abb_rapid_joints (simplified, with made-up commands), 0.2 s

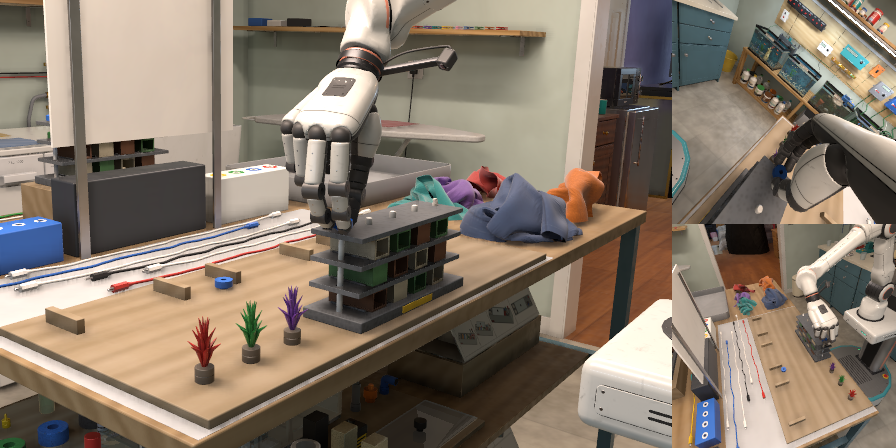R joints -5 14 103 14 85 -135, 520 174 1012, 0 0 -100, -17 99 0, 18, tips 21 47 176, 34 87 177, 9 86 177, -14 58 84, -30 58 76. Torso joints 499. Base. Camera -74 975 1233, 59 -78 -23, -79 -61 3
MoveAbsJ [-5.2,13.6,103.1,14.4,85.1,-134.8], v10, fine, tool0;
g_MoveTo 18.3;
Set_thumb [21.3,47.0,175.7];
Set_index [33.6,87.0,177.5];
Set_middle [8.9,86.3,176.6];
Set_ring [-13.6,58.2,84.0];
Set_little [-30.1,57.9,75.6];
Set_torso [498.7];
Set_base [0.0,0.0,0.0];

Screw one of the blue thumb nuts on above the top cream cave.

MoveAbsJ [-4.8,5.3,113.4,25.3,66.4,-113.6], v300, fine, tool0;
g_MoveTo 3.3;
Set_thumb [23.3,60.0,171.7];
Set_index [32.6,80.0,175.5];
Set_middle [8.9,81.3,174.6];
Set_ring [-14.6,59.2,80.0];
Set_little [-30.1,58.9,72.6];
